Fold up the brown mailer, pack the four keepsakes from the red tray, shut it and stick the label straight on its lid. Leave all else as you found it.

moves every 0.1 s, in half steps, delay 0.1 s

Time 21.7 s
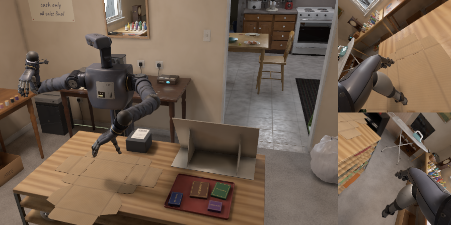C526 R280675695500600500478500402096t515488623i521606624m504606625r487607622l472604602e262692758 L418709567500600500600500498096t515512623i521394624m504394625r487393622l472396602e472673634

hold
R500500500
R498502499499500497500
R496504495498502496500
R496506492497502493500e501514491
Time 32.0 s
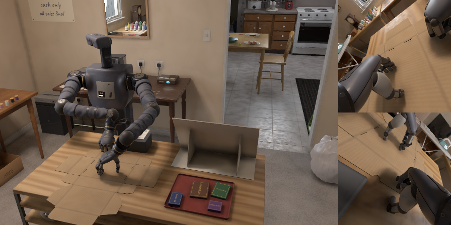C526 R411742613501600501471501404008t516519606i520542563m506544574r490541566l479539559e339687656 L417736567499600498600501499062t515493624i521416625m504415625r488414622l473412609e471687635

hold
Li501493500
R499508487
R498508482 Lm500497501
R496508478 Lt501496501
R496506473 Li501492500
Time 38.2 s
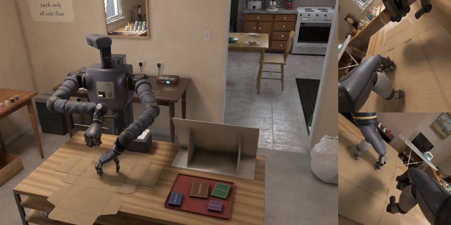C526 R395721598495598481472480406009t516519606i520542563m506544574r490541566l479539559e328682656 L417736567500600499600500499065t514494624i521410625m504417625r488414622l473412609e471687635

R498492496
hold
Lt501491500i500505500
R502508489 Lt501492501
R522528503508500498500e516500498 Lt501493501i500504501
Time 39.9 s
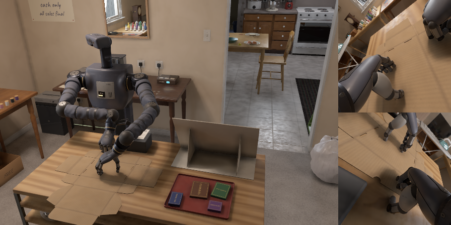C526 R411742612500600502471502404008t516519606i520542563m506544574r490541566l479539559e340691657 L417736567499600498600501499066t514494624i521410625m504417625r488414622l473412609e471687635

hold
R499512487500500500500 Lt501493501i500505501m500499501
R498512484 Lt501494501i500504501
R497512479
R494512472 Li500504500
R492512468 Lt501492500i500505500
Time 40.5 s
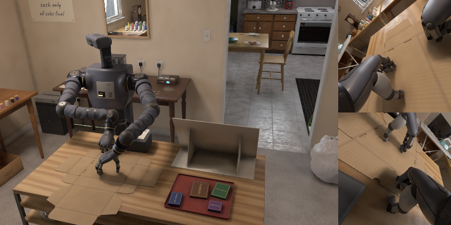C526 R411742610501600501471501404008t516519606i520542563m506544574r490541566l479539559e340691657 L417736567499600498600501499066t514494624i521410625m504417625r488414622l473412609e471687635

R493512471 Lt501491500
R494512472
R497506476 Lt501493501i500504501
R496500478 Lt502494501
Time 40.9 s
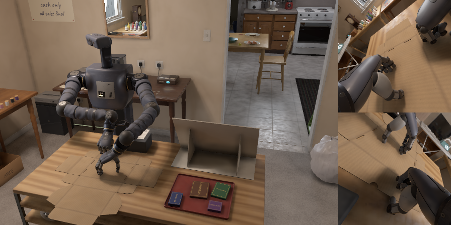C526 R410741608501600502472502404010t516517607i520542563m506544574r490541566l479539559e340691657 L417736567499600498600501499066t513494623i521410625m504417625r488414622l473412609e471687635

R496496481496502502500 Lt502495501
R498490482491502503500 Li500504500
R498488482485500504500 Lt501492500i500505500
R498486482482500505500
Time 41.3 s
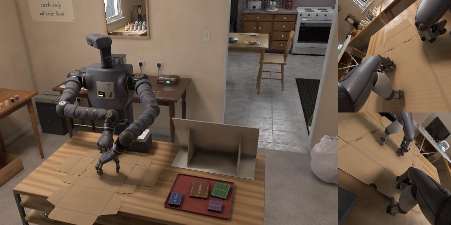C526 R410739607499600497471497404012t516516608i520542563m506544574r490541566l479539559e340690657 L417736567499600498600501499066t514494624i521410625m504417625r488414622l473412609e471687635

R496486481485502504500 Lt501492501
R497486479487502506500 Lt501494501i500504501
R497486476487500506500
R496486473485500504500
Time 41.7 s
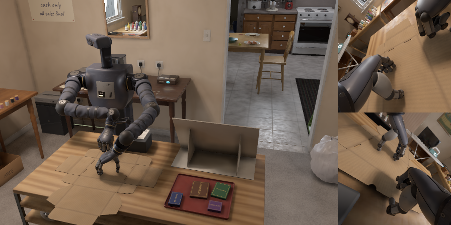C526 R410736606496599486472485405013t516515608i520542563m506544574r490541566l479539559e340689657 L417736567499600498600501499066t514494624i521410625m504417625r488414622l473412609e471687635

R493486471486502503500 Lt502493500
R491484470488502504500 Lt502491500i500506500
R490484464489502505500e498494499
R491484460491502503500e500502500 Lt502492501i500505500
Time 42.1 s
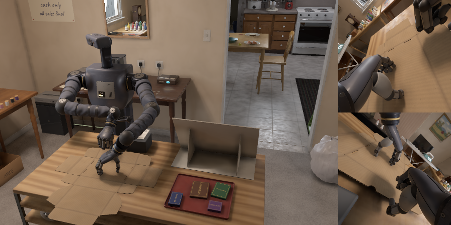C526 R409731605493597477473476407014t516514609i520542563m506544574r490541566l479539559e340687656 L417736567499600498600501499066t513494623i521410625m503416625r488414622l473412609e471687635

R489492462e497504501 Lt502493501
Re497502501 Lt502495501i500504501
hold
hold
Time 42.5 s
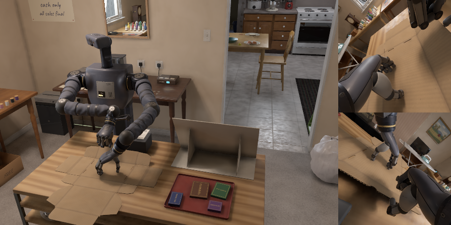C526 R409728603493596474473473408013t515515607i520542563m506544574r490541566l479539559e340687656 L417736567499600498600501499065t513494624i520410625m503416625r488414622l473412609e471687635

R487504462493502503500 Lt502493500i501505500
R481494446489502505500 Lt502491500i501506500m501500500
R476494436489502505500
R473506432493502503500 Lt503492501i501506500
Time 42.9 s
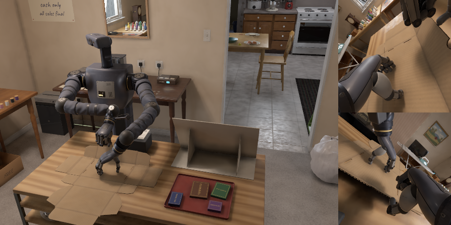C526 R408724600491595469474468409011t515517607i520542563m506544574r490541566l479539559e340685656 L417736567499600497600501499065t512493623i520410625m503416625r488414622l473412609e471687635

R468520433 Lt503494501i501505501m501500501
R461532436503502499500 Lt503495501
R454546436507502500500 Lt502496501i501504501m500499501
R448556437513500499500 Lt502495501
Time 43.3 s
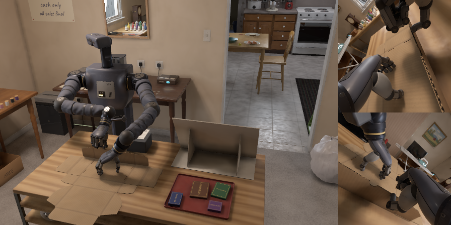C526 R403723590492595470473468409005t518522605i520542563m506544574r490541566l479539559e338684656 L417736567499600498600501499065t513493624i520410625m504416625r488414622l473412609e471687635

R460544442515500496500e487506501 Lt502494501i500505500
R468544450517500497500 Lt502492500m500499500
R477546458514500497500r500499500 Lt502491500i500505500
R479552462511500498500
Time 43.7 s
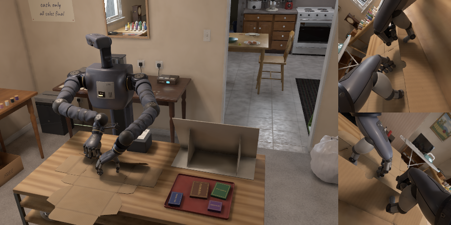C526 R396731582494598480473479406009t518518606i520542563m506544574r490541566l479539559e336686656 L417736567500600498600500499065t513494624i520410625m504416624r488414622l473412609e471687635

R478560464510502499500 Lt502494501
R479562467510502499500 Lt503495501i502505501
R479562467 Lt504496501
R478556468 Lt505497501i502504501m500499501
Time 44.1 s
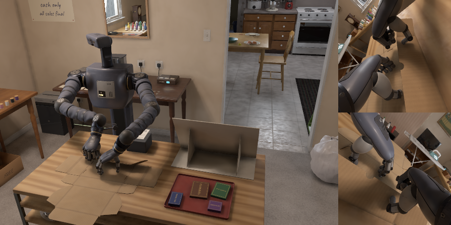C526 R396733581497599486473486405009t517519606i520542563m506544574r490540566l479539559e338687656 L418736568499600497600501499065t510492623i519410625m504416624r488414622l473412609e471687635

R478532476495504504500
R479506488489504505500
R487488508488502507500e469484499
R496472531 Lt503496501
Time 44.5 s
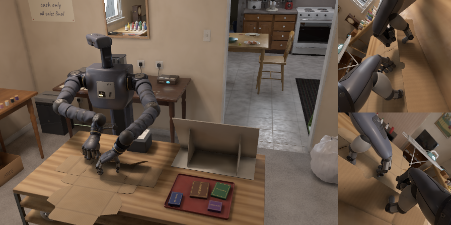C526 R395731582496598483472482406009t519518606i520542563m506544574r490540566l479539559e336687656 L417736567499600498600501499065t513493624i521410625m504416625r488414622l473412609e471687635

R506472545496500502500
R506480545 Lt502494500i499503500m500499500
R504482534503500499500 Li499504500
R498480521506500499500 Lt502493500
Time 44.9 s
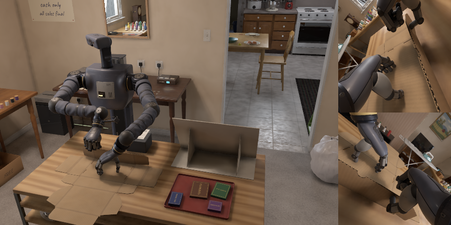C526 R395725593494598480472479406009t517519606i520542563m506544574r490540566l479539559e331684656 L417736567499600499600501498065t513494624i521411625m504417625r488414622l473412609e471687635

R494472513506500499500 Lt502494501m500499501
R493470507506500499500 Lt502495501i499503501
R496482499504500501500
Lt502496501m500498501
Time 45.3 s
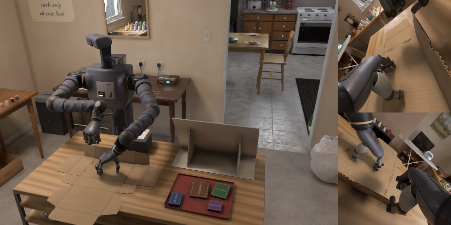C526 R394718597496598482472482406009t517519606i520542563m506544574r490540566l479539559e328682656 L417736567499600499600501498065t513494624i521411625m504417625r488414622l473412609e471687635

hold
R499508490 Lt502495501
Ri500500501
Rt500499504i500495512m500500504r500500501
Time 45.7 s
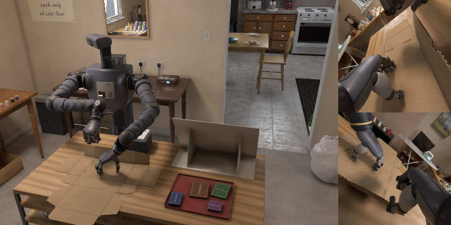C526 R394718597495598483472482406009t517519606i520542563m506544574r490540566l479539559e328681656 L417736567499600499600501498065t513494624i521411625m504417625r488414622l473412609e471687635

Rt502491513i500500540m499504521r500499513l500499504
Rt502481517i501530558m498526543r498510539l500501526
Rt500475512i502562545m498551543r496541552l497523546
Rt498479504i501556518m499550525r496567537l493560538
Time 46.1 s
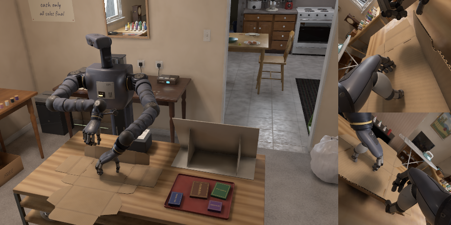C526 R394718597495598483472482406037t518504622i521556619m504558611r489543597l479537578e328681656 L417736567499600499600501498065t513494624i521411625m504417625r488414622l473412609e471687635

Rt497489499i499535498m500531506r499554513l490562514
Rt498495499m500515500r502522501l496537495
Rm500509499r501507498l500513494
Rm500506500
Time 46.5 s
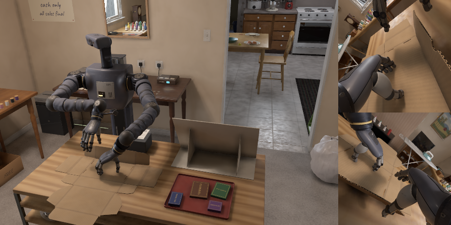C526 R394718597495598483472482406096t515488623i521605625m504603625r487603623l471601604e328681656 L417736567499600499600501498065t513494624i521411625m504417625r488414622l473412609e471687635

R506508492t500506501i500494501m500495500r500499499l501496502 Lt502492500i500504500m500499500
R526514501497500501500t500514501i500486501m500488500r500489500l501491505
R548520511493500503500t500515501i500486501m500488500r500488500l500491504e536504497 L509554497
R551530510492500504500t500513500i500489500m500488500r500488500l500490504e540508498 L509530497t502493501
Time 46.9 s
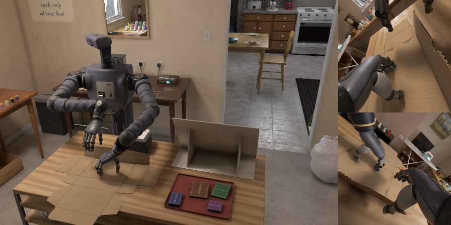C526 R397719599495598481472480406082t515498624i521594626m504597625r487598622l472596607e329681656 L417736567499600499600501498065t513494623i522411625m504417624r488414622l473412609e471687635

R539538502493500503500t500512500i500489500m500488500r500488500l500489502e534512499 L508500496t502495501i499504501
R521544494t500506500i500491500m500489500r500489500l500496500 L505470496m500500501
R506538494t500505500i500496500m500495500r500495500l500500499 L500446500t501499500i500502500
R498522499t500503500m500499500r500497500l499501498 L498454503t500503500i500501499m500499500
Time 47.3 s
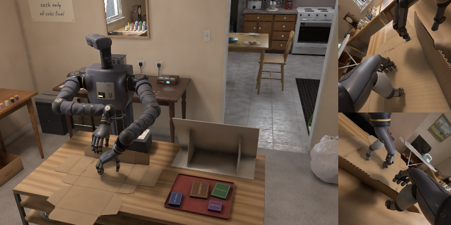C526 R404726599493597477473476407056t515510624i521581626m504582625r487583622l473582611e336684656 L418733566500600500600500498059t515489624i521414626m504415625r488414622l472412609e472685635

Rt500511499i500496499m500498499r500498500
Rt500502500i500498500m500499500
Rt500498500i501500500m500499500
Ri500502500 L500502500
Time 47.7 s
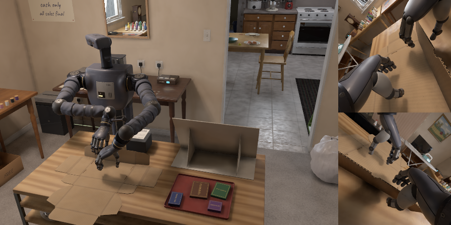C526 R404728599493597477473476407048t515517624i521579625m504581625r487581622l472583609e336686656 L418728566500600500600500498062t515492624i521415625m504414625r488414622l472412609e472683635

Ri500501500
R498500503
R497498505
R498496506
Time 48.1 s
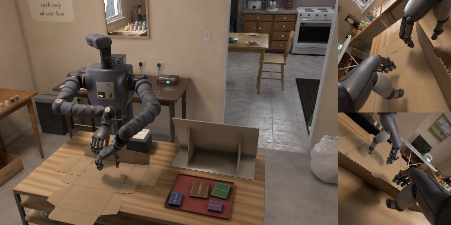C526 R404728599493597477473476407052t515513624i521580625m504581625r487581622l472583609e336686656 L418728567500600500600500498062t515492624i521415625m504414625r488414622l472412609e472683635

R498496506
R499498504
hold
hold
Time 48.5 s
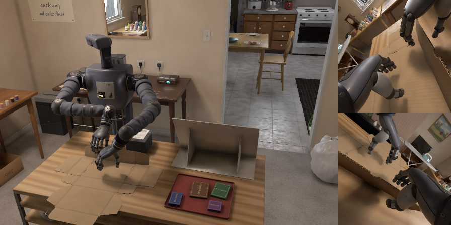C526 R404727600493597477473476407052t515513624i521580625m504581625r487581622l472583609e336685656 L418728567500600500600500498062t515492624i521415625m504414625r488414622l472412609e472683635

Rt500502500i500498500m500499500r500498500l500498500
Rt500505500i500495500m500495500r500495500l500494500
Ri500495500r500495500
Rt500504500i500495500m500495500r500495500l500494500
Rt500504500i500495500m500495500r500495500l500494500
Ri500495500m500495500r500495500l500494500
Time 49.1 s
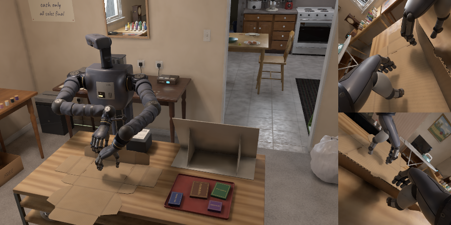C526 R404727600493597477473476407041t515518624i521574625m504575625r488575622l472576609e336685656 L418728567500600500600500498062t515492624i521415625m504414625r488414622l472412609e472683635

Rt500504500i500495500m500495500r500495500l500495500
Rt500504500i500495500m500495500r500495500l500495500
Rt500504500i500495500m500495500r500495500l500495500
Rt500504500i500494500m500495500r500495500l500495500
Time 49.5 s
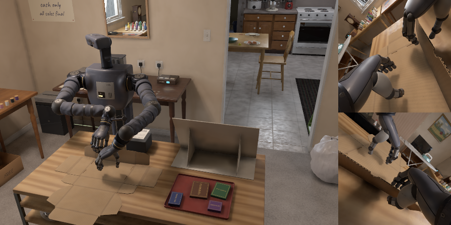C526 R404727600493597477473476407030t515523624i521567626m504568625r488568622l472568609e336685656 L418728567500600500600500498062t515492624i521415625m504414625r488414622l472412609e472683635

Rt500504500i500494500m500495500r500495500l500495500
Rt500504500i500494500m500495500r500495500l501495500
Rt500504500i500494500m500495500r500495500l501495500
Rt499505500i500494500m500495500r500495500l500495500
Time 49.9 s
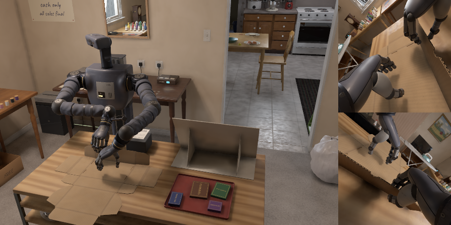C526 R404727600493597477473476407018t516528624i521560626m504562625r488562622l472562609e336685656 L418728567500600500600500498062t515492624i521415625m504414625r488414622l472412609e472683635

Rt499505500i500494500m500495500r500495500l500495500
Rt500505500i500494500m500495500r500495500l500495500
Rt500505500i500495499m500495500r500495500l500495500
Rt500505500m500495500r500495500
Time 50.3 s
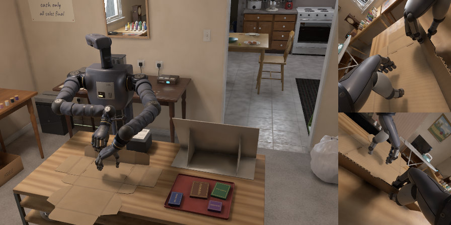C526 R404727600493597477473476407005t515534624i521553626m504555625r487555622l472555609e336685656 L418729567500600500600500498062t515492624i521415625m504414625r488414622l472412609e472683635

Rt500505500m500496500
Rt501509497i500495498m500499499r500494500l500496500
Rt502521491i499488495m500496497
Rt504532484i498482492m501493495r501494497
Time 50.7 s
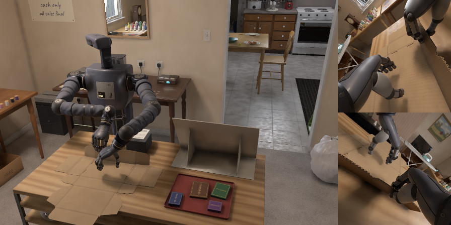C526 R404727600493597477473476407000t515537624i521551625m504552625r487550623l472551609e336685656 L418728567500600500600500498062t515492624i521415625m504414625r488414622l472412609e472683635

Rt504532483i498482491m501493496r502492496
Rt504532483i498481491m500492496
R492500504t504532484m500493497r501494497 L493500503
R482500509 L486500507500502500500
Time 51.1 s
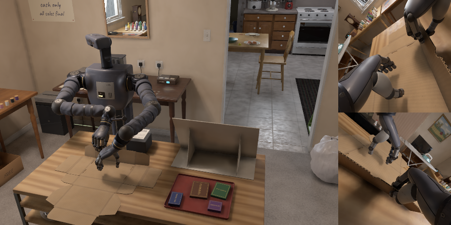C526 R404727600493597477473476407000t515538624i521550625m504551624r487550622l472550609e336685656 L418729567500600500600500499062t515492624i521415625m504414625r488414622l472412609e472683635

R472500510500500500500r501494497 L479500510500504500500
R466500511 L475502512
R462500513500498500500e459496504 L468502515500502500500e500498500
R460500514e455494506 L466500516500502500500e497496498
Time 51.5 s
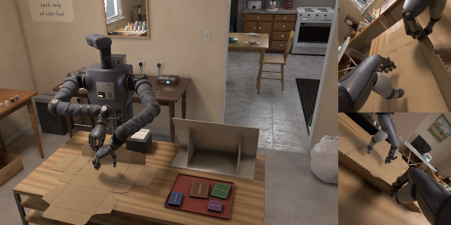C526 R398727602493597477473476407000t515538624i520550625m504550624r487549622l472549609e330686657 L413729569500600500600500497062t515492624i521415625m504414625r488414622l472412609e472683635

R456498516 L461498515e492498497
R452498518 L458498516500502500500
R449500519500498500500 L456498516500504500500
R446500519 L455498518
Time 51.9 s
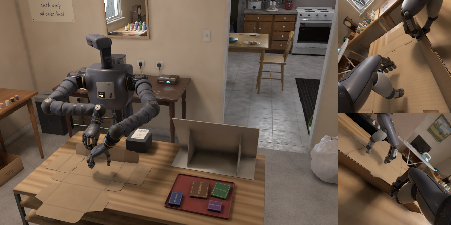C526 R388727606494597476474475406000t515538624i520550625m504550624r487549622l472549609e320685658 L405729572500600500600500495062t515492624i521415625m504414625r488414622l472412609e470683634

R446502519503498499500 L453500519
R445502518e443492520 L454500522499502502500
R445500518500498500500 L452500521
R443500520 L451502520500502500500
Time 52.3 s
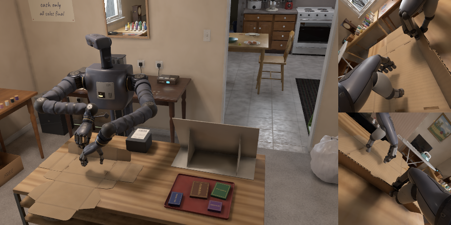C526 R377727610494597477476476406000t515538624i520550625m504550624r487549622l472549609e308685662 L395729576500600500600500493062t515492624i521415625m504414625r488414622l472412609e467684634

R445500518500498500500 L449502519
R443498517 L452500518500502500500e477494494
R446498517502498501500m500495498r502493497 L456500516
R450498517 L457498517500502500500
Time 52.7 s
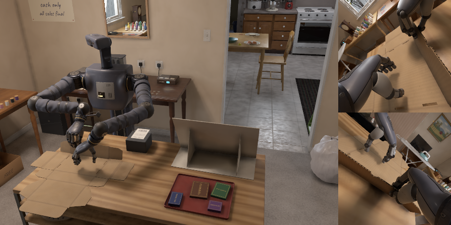C526 R365727614495597476478476406000t515538624i520550625m504550624r487549622l472549609e296685669 L385729580500600500600500492062t515492624i521415625m504414625r488414622l472412609e463684633

R455498518500498500500 L462500518500502500500
R456500516e459494533 L464500514500502500500
R458502516e463490531 L468502512500502500500
R462502513 L469500511500504500500
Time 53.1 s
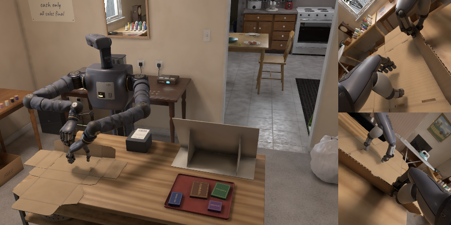C526 R355727618495597476479476405000t515538624i520550625m504550625r488549622l472549609e286684676 L377729583500600500600500491062t515492624i521415625m504414625r488414622l472412609e458683632

R467500509500498500500 L474498509
R473500508 L477498509499502502500
R483500508 L486500507500502500500
hold
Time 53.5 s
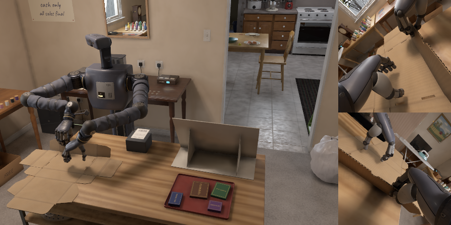C526 R348727620495597476480475405000t515538624i520550625m504550625r488549622l472549609e279683682 L371729585500600500599500489062t515492624i521415625m504414625r488414622l472412609e454684632

hold
hold
hold
Rt502528487i499482491m500496498r501494497 L489504498499508502500
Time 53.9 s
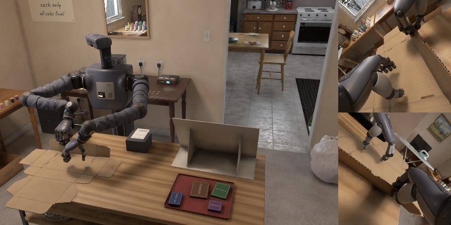C526 R348727620495597476480475405000t515538624i520550625m504550624r488548622l472549609e279683683 L371729586500600500599500488062t515492624i521415625m504414625r488414622l472412609e453684632

Rt501514495i500492497m500498499r500497499 L481508497499514502500
R498496499t500499500i500501500m500501500r500501500 L485508497500510500500
R499490502t500499500i500502500m500502500r500502500l500502500
R501476506t500498500i500503500m500503500r500504500l500504500
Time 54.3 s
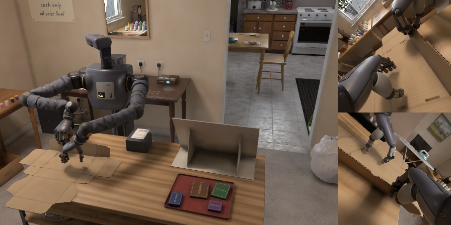C526 R348727620495597476480476405000t515536624i521552626m504551625r487549622l472550609e279683683 L368730585500600500598500482062t515492624i521415625m504414625r488414622l472412609e448684632

R503462509t500497500i500504500m500504500r500504500l499505500 L502498501
R504452512t500491499i499513500m500511500r501513500l499513500
R499452516502498501500t500483500i500517500m500518501r500523501l501517500
R476466529505488503500t500478500i500519500m500520501r500523500l500522501e471470533
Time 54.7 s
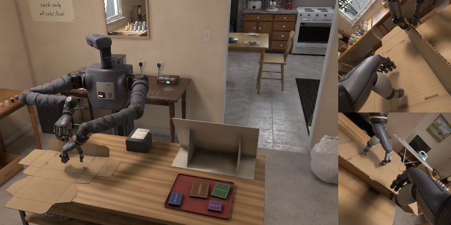C526 R348719622495597476480475405016t515529624i520561626m504560625r488560622l471560609e278680683 L368730585500600500598500482062t515492624i521415625m504414625r488414622l472412609e448684632

R452484543507476507500i501519500m500519501l501518501e443476570
R443496546509470508500t500492500m500512500r500510499l501512499e441484585
R448500542511468509500i500506500l501508499e446486584
R454500537511468509500
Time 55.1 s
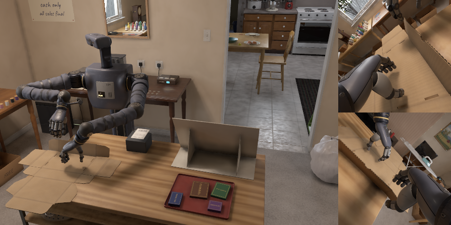C526 R339716631493598480498480402056t515511624i521582626m504582626r488581622l473582610e269675695 L368730585500600500598500482062t515492624i521415625m504414625r488414622l472412609e448684632

R458496534511468509500
R458496537511468509500
R456498540511470509500
R447498547511470509500
